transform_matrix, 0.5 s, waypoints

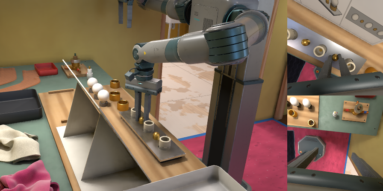R 335 -458 303, 0 0 -100, 0 -100 0, 128. L 493 199 53, 0 0 -100, 63 -78 0, 23. Base. Camera 894 1105 567, -37 -84 -39, -92 39 4
right matrix: 1.000 0.001 -0.001 0.335 0.001 -1.000 0.002 -0.458 -0.001 -0.002 -1.000 0.303; gripper: 0.128
left matrix: 0.775 0.632 -0.003 0.493 0.632 -0.775 -0.003 0.199 -0.004 0.000 -1.000 0.053; gripper: 0.023
base: 0.000 0.000 0.000

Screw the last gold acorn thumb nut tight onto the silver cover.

right matrix: 1.000 0.001 0.000 0.335 0.001 -1.000 0.001 -0.457 0.000 -0.001 -1.000 0.302
left matrix: 0.848 -0.529 -0.003 0.494 -0.529 -0.848 0.002 0.199 -0.004 0.000 -1.000 0.053; gripper: 0.013
